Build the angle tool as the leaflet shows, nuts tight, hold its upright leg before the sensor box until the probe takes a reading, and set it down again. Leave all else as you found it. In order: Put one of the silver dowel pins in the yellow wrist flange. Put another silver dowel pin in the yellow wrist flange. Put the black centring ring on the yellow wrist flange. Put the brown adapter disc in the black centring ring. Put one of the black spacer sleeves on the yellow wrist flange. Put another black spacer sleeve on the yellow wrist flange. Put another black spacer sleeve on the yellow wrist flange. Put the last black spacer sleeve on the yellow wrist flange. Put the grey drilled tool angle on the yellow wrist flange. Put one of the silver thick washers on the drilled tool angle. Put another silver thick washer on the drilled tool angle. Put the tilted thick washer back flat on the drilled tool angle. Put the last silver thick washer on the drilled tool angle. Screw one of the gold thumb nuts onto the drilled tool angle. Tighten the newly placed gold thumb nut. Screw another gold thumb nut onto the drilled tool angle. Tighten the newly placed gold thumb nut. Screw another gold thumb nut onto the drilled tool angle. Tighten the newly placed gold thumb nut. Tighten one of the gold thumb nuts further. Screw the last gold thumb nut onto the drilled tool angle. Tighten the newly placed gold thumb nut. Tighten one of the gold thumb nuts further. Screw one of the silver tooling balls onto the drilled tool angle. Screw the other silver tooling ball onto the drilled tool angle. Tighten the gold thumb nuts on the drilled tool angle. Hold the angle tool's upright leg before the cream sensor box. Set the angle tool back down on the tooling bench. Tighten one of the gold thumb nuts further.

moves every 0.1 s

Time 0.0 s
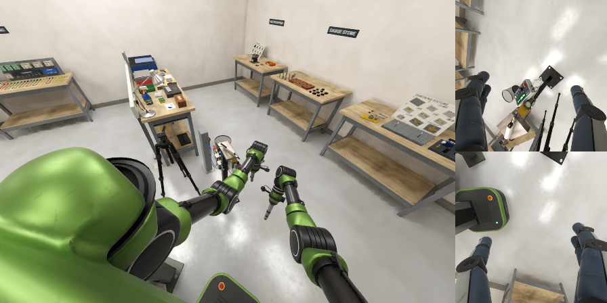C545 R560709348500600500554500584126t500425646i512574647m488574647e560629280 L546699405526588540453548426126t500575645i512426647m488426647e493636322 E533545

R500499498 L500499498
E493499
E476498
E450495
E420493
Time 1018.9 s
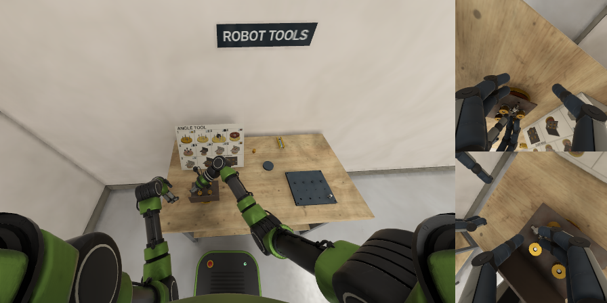C551 R456697341455589507561525575023t500480646i512520647m488520647e535651276 L423698334522597513449500586065t500542646i512459647m488459647e448658231 E500552

R523490503499505499500 L496484498500497496500t500488500i500512500m500512500
R532490505497509497500 L501484500500494492500t500497500i500503500m500503500
R538492507496515495500 L510488502501490488500t500485497i500511498m500511498
R540494507495518494500 L517491505501487484500t500496499i500503499m500503499
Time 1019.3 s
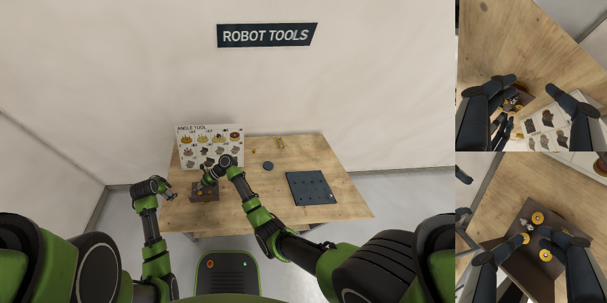C551 R465694343459591509569525568023t500480646i512520647m488520647e539652273 L424693335529594515443504582040t500528644i512471646m488471646e448658233 E500552

R540495507494520494500 L520493507500485481500t500484496i500513498m500513498
R540496507494521494500 L521492509500484480500t500504501i500499501m500499501
R541496507494521494500 L521491510500483480500t500505502
R542497507494522494500 L521491511499483480500
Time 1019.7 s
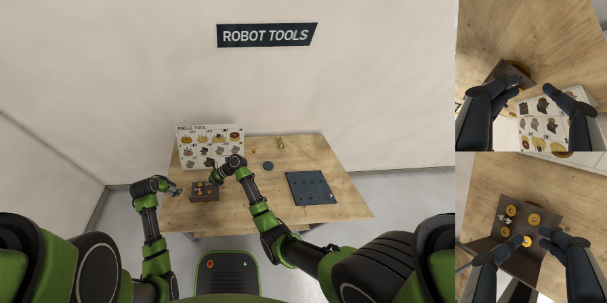C551 R478693345467594511584524548023t500480646i512520647m488520647e544654269 L430691338546586522432518571039t500528645i512473646m488473646e447658234 E500552

R542497506494522494500 L520490510499483480500
R542499505494522493500 L519490510498483480500t500501500
R542500503494521493500 L518489510498483480500i500499500m500499500
R542502502494521493500 L517488512498483480500
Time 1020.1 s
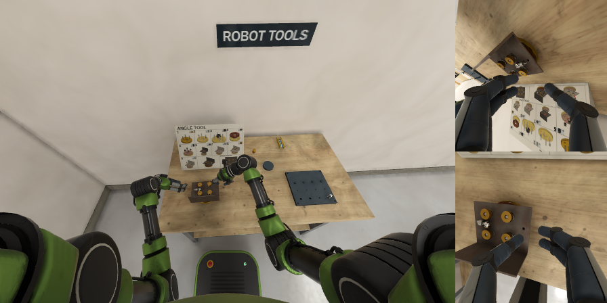C551 R492693347477597511595520526023t500480646i512520647m488520647e547656265 L437688342558575531426534557042t500530646i512471646m488471646e447658236 E500552

R542502501494521493500 L515488513498483480500
R541503501494521494500 L513487514497483481500
R542504501494521493500 L511487513497482481500
R543505503494521493500 L510487513496482481500
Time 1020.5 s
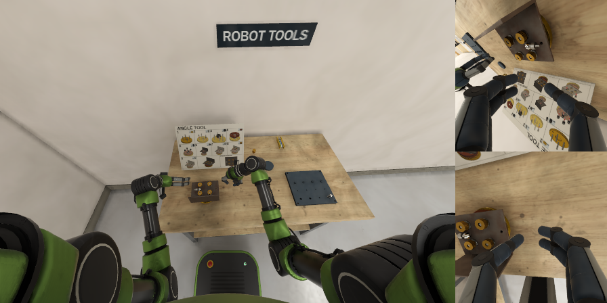C551 R505694348486599508599514502023t500480646i512520647m488520647e550657261 L441683347566563541425552542042t500530645i512471646m488471646e446659237 E500552

R543504503494521493500 L509488513496482481500
R544503503494522493500 L508488514496482481500
R544502503495522493500 L507488514495482481500
R544501502495521493500 L505488514495482482500
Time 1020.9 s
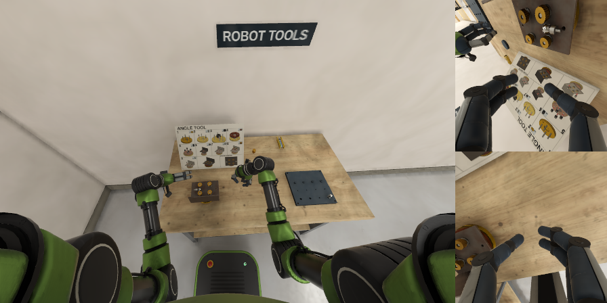C551 R519695349494600504597506478023t500480646i512520647m488520647e552657259 L444680351569551551431569524042t500530645i512471646m488471646e445659239 E500552

R547504502495519494500 L504488513494482482500
R550508502495516495500 L502489513494482482500
R555512501497511497500 L502490513494482482500
R558514499 L501492513494482483500
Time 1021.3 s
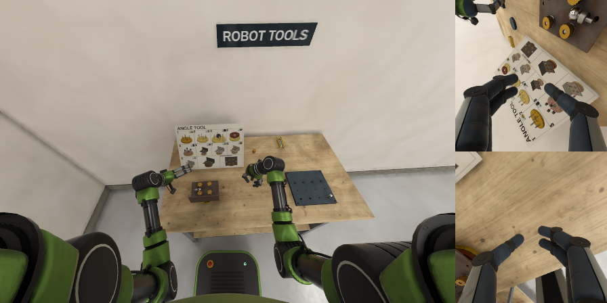C551 R533697350499600500593501463023t500480646i512520647m488520647e553657258 L444676356567542561441581509042t500530645i512471646m488471646e444659241 E500552

R556513497 L501493512493482483500
R551511496 L500493512493482483500
R540508495500500499500 L499493511492482483500
R529506496 L498494511492481483500
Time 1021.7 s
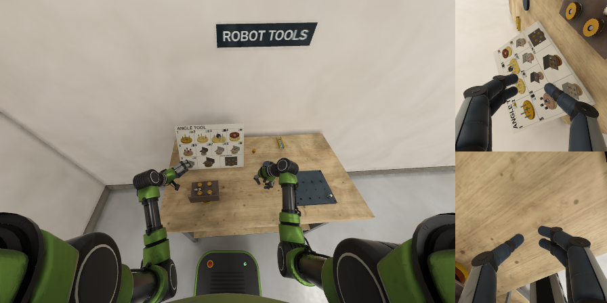C551 R550702349499600500592501461023t500480646i512520647m488520647e556658257 L444674361560535572460591490042t500530645i512471646m488471646e444659242 E500552

R517503497 L497495510491481483500
L495497508491481484500
L495498507490482484500
L494499507490482484500
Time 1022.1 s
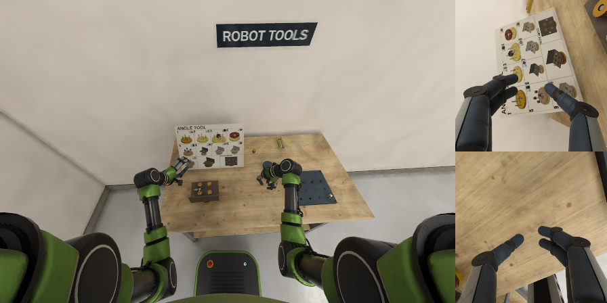C551 R553702349500600500592500461023t500480646i512520647m488520647e556658257 L442673364551532580481595474042t500530645i512471646m488471646e443659244 E500552

L494499508490482484500
L494500508490481485500
L493502506489481485500
R500500499 L493503505489481486500
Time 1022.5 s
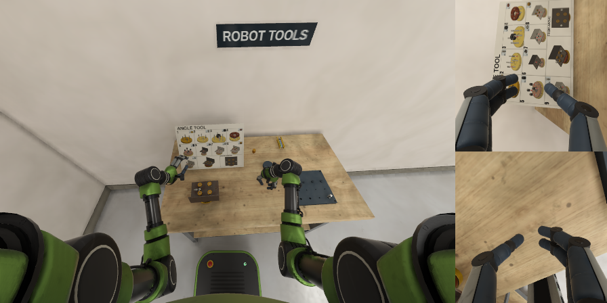C551 R553702349500600500592500461023t500480646i512520647m488520647e556658257 L440673367539534586503592462042t500530645i512471646m488471646e443659245 E500552

L493504503488482486500
L493505502488482486500
L494506501487482486500
L494506501487482486500
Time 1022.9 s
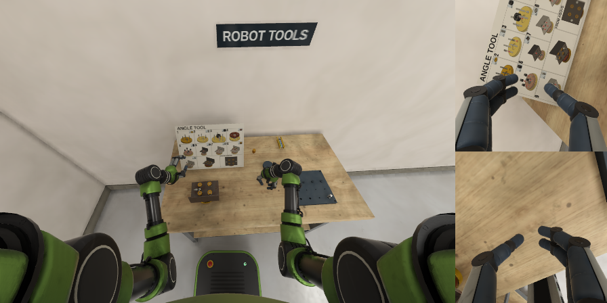C551 R553703349500600500592500461023t500480646i512520647m488520647e556658257 L438675368527541587526584453042t500530645i512471646m488471646e442659247 E500552

L494507500487482487500
L494508499486482487500
L494509498486482488500
L495509497486482488500
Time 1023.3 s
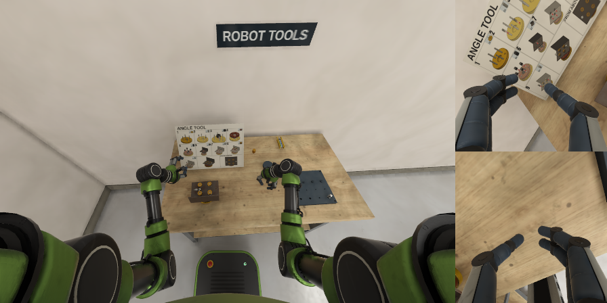C551 R553703349500600500592500461023t500480646i512520647m488520647e556658257 L435678368516551585547572448042t500530645i512471646m488471646e442658249 E500552

L495509495485481488500
L496509493485481488500
L497509491485482489500
L498509491485482490500
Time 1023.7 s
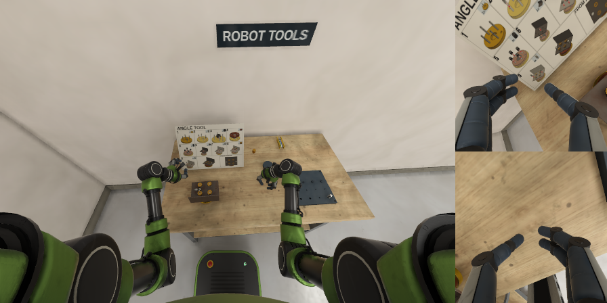C551 R553703349500600500592500461023t500480646i512520647m488520647e556658257 L434681366508561579564558449042t500530645i512471646m488471646e441658251 E500552

L499509489484483490500
L499509488483482490500
L500509487483482490500
L500509486483482490500
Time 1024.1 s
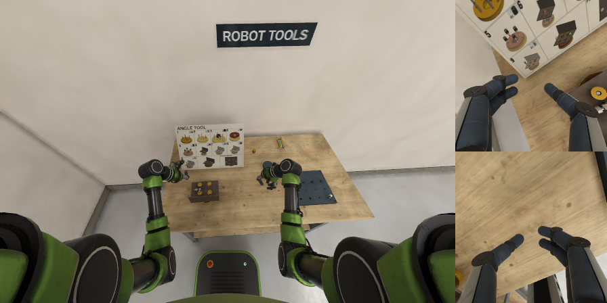C551 R553703349500600500592500461023t500480646i512520647m488520647e556658257 L433685362500575566580539455042t500530645i512471646m488471646e441658252 E500552

L501509485483483491500
L501508485483484492500
L502505489488488494500
L501502493
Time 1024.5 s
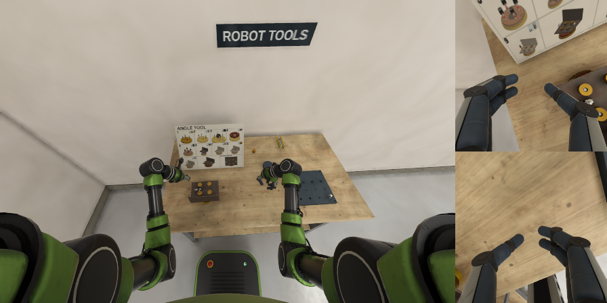C551 R553703349500600500592500461023t500480646i512520647m488520647e556658257 L434688358497585552590525464042t500530645i512471646m488471646e441658254 E500552

hold
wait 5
R499499499 L501499500
hold
hold
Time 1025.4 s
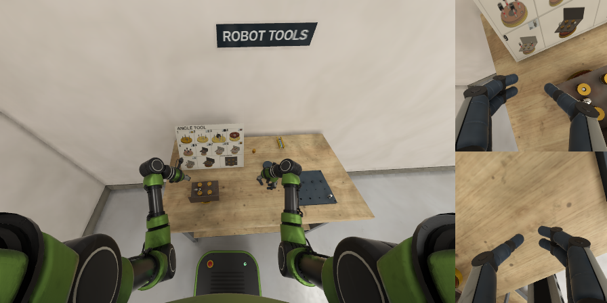C551 R553702349500600500592500461023t500480646i512520647m488520647e556658257 L434688358497586551590524465042t500530645i512471646m488471646e441658254 E500552

hold
L501501493494495498500
L502503487488490496500
L504504481483485494500
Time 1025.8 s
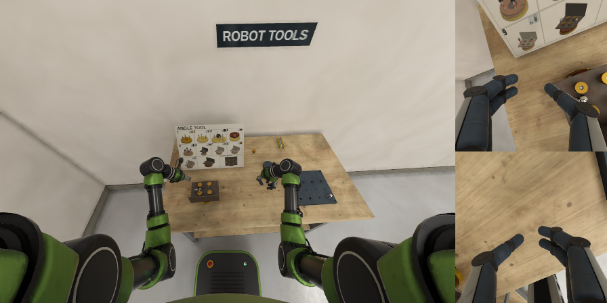C551 R553702349500600500592500461023t500480646i512520647m488520647e556658257 L434689356497589545593520469042t500530645i512471646m488471646e441658255 E500552

L505504479482483493500
L505504479481483493500
L505503479481483494500
L505502479480484494500
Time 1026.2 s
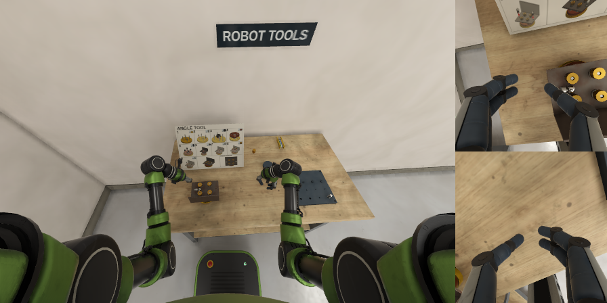C551 R553702349500600500592500461023t500480646i512520647m488520647e556658257 L436690349497597525598508484042t500530645i512471646m488471646e440658256 E500552

L506501479480484495500
L507500480481485495500
L511501482483486496500
L523507487487490497500
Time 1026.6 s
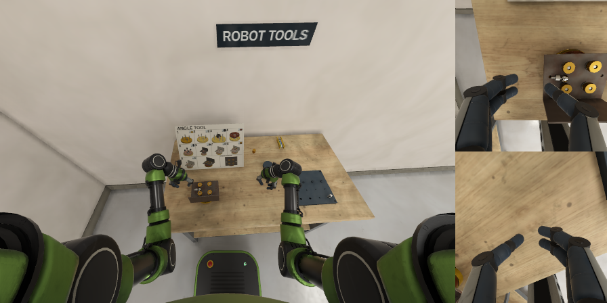C551 R553702349500600500592500461023t500480646i512520647m488520647e556658257 L438691342499600505600501499042t500530645i512471646m488471646e440657258 E500552

L535514494492494499500
L544519500
L545521504499499500500
L537518504
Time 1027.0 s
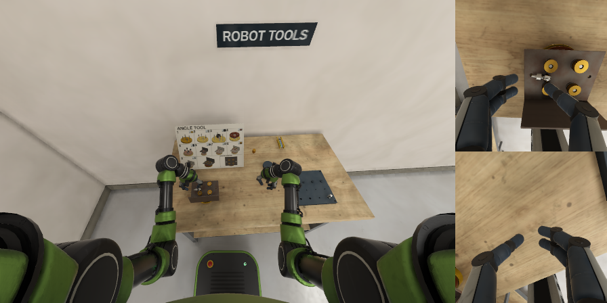C551 R553702349500600500592500461023t500480646i512520647m488520647e556658257 L451697342499600500600501503042t500530645i512471646m488471646e442658258 E500552

L528514503
L516508502
hold
hold
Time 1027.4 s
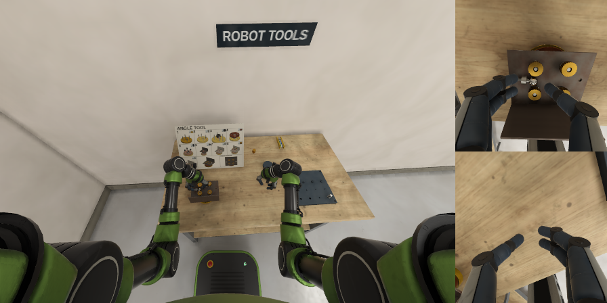C551 R553702349500600500592500461023t500480646i512520647m488520647e556658257 L457700343500600500600500503042t500530645i512471646m488471646e443658257 E500552

hold
L500499499
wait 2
L499500499
L499501499
L499503499
L499506499500499500500
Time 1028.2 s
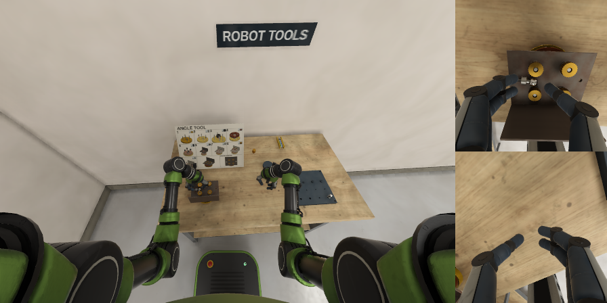C551 R553702349500600500592500461023t500480646i512520647m488520647e556658257 L456700343500600500600500503042t500530645i512471646m488471646e443658257 E500552

L499508498
L500509498
L500508498
L500506498
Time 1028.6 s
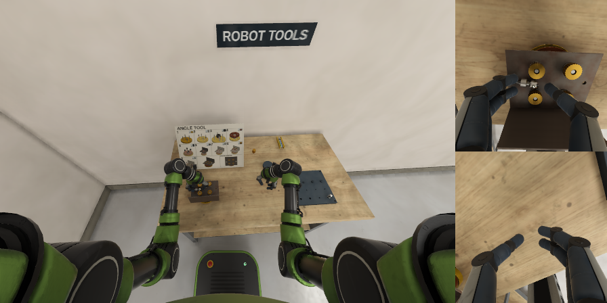C551 R553702349500600500592500461023t500480646i512520647m488520647e556658257 L456703343500600500600500504042t500530645i512471646m488471646e443658257 E500552

L500505498501500499500
hold
L500502499
L500501499500500500500
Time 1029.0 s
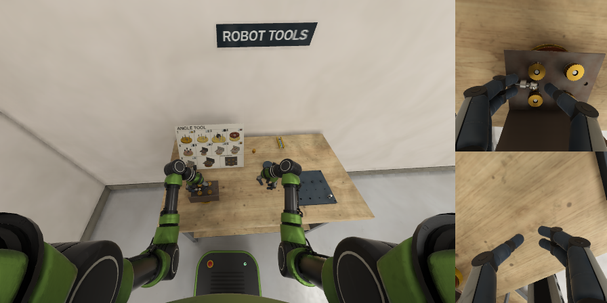C551 R553702349500600500592500461023t500480646i512520647m488520647e556658257 L456704343501600501600499504042t500530645i512471646m488471646e443658256 E500552

hold
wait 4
L500500499
L500501499
L500502499
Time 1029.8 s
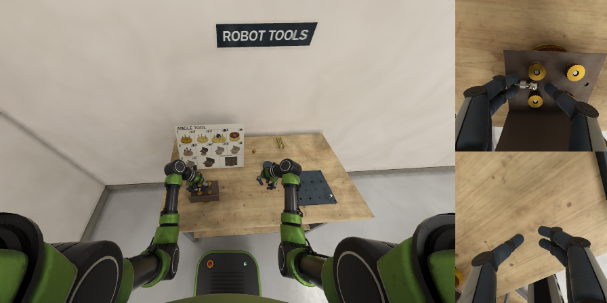C551 R553702349500600500592500461023t500480646i512520647m488520647e556658257 L456704343501600500600499504042t500530645i512471646m488471646e443658256 E500552

L500502499
L500502499
hold
hold
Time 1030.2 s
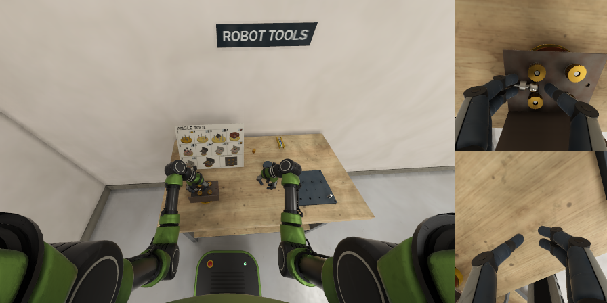C551 R553702349500600500592500461023t500480646i512520647m488520647e556658257 L456705343501600500600499504042t500530645i512471646m488471646e443658256 E500552

hold
hold
Lt500495500i500505500m500505500
hold
Lt500495500
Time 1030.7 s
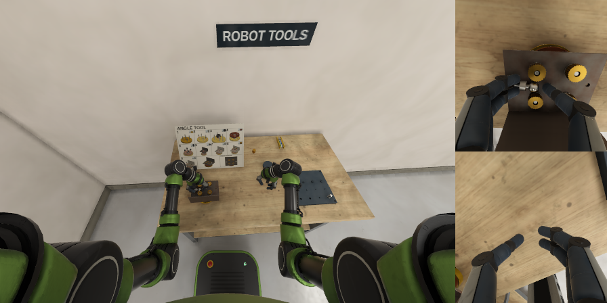C551 R553702349500600500592500461023t500480646i512520647m488520647e556658257 L456705343501600500600499504036t500527645i512474646m488474646e443658256 E500552

Lt500495500i500505500m500505500
Lt500498500i500501500m500501500
Lt500494498i500504499m500504499
Lt500490497i500507498m500507498
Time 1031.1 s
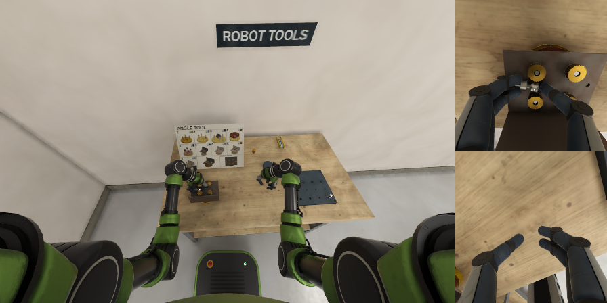C551 R553702349500600500592500461023t500480646i512520647m488520647e556658257 L456705343501600500600499504027t500522645i512478646m488478646e443658256 E500552

Lt500489497i500509498m500509498
hold
L499502499i500507499m500505499
R499500500 Lt500499501i500504500m500502500
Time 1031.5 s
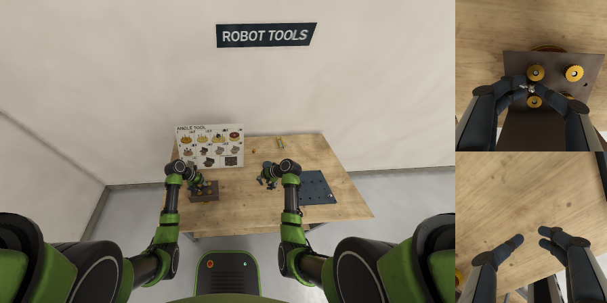C551 R553703349500600500592500461023t500480646i512520647m488520647e556658257 L456704344501600501600499504012t500513642i512483645m488485645e443658256 E500552

Lt500502502i500501500m500499501
Lt500504502i500499500m500498501
Lt500504501m500497500
R500499499 Lt500503501i500498501m500498500
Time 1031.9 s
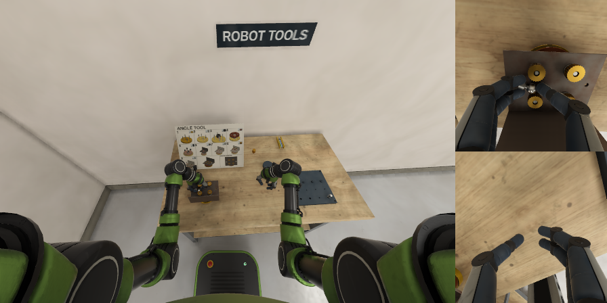C551 R553703349500600500592500461023t500480646i512520647m488520647e556658257 L456705343501600500600499504018t500518644i512483645m488483645e443658256 E500552

Li500498501m500498501
Lt500501501i500498501m500498501
hold
hold
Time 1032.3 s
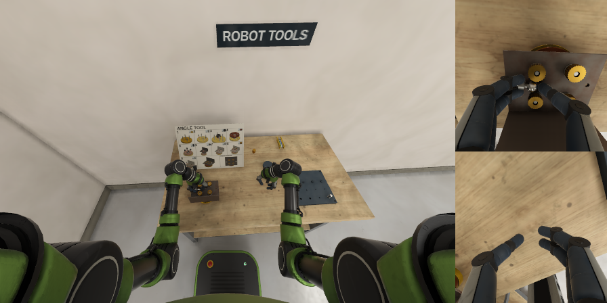C551 R553703349500600500592500461023t500480646i512520647m488520647e556658257 L456705343500600500600500504022t500520645i512482646m488481646e443658256 E500552

Li500499500
Lt500501500
hold
L500499499
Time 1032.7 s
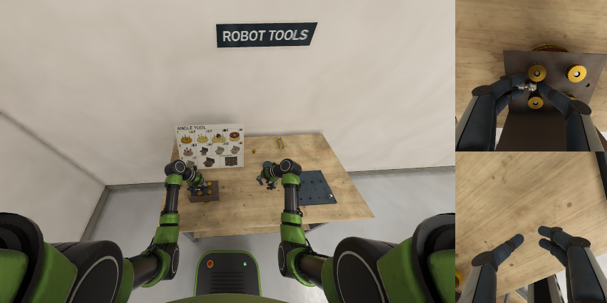C551 R553703349500600500592500461023t500480646i512520647m488520647e556658257 L456705343501600500600499504023t500521646i512481646m488481646e443658256 E500552

L500498499t500501500i500499500m500499500
L500497499
L500496499
L500496499m500499500
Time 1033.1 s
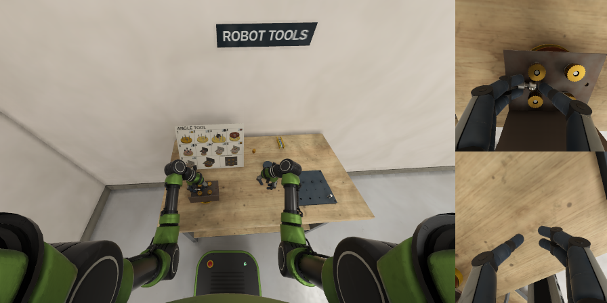C551 R553703349500600500592500461023t500480646i512520647m488520647e556658257 L456705343501600500600499504024t500521646i512480646m488480646e443658256 E500552

hold
L500497499
hold
hold
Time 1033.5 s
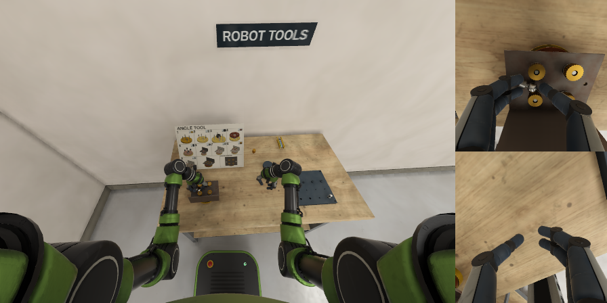C551 R553703349500600500592500461023t500480646i512520647m488520647e556658257 L456704343501600500600499504025t500522646i512480646m488480646e443658256 E500552

hold
hold
hold
L500499499t500507500i500493500m500493500
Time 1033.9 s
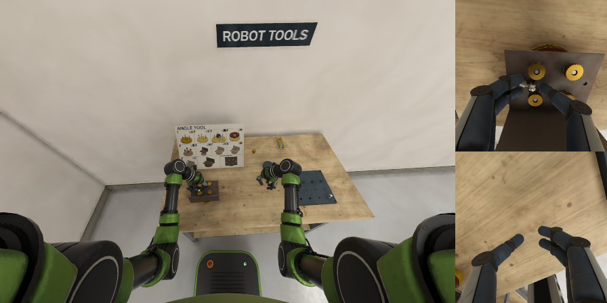C551 R553703349500600500592500461023t500480646i512520647m488520647e556658257 L456704343501600500600499504025t500522646i512480646m488480646e443658256 E500552

L500498498
L500497498500502500500
L500498498500505500500
L499499498500510500500
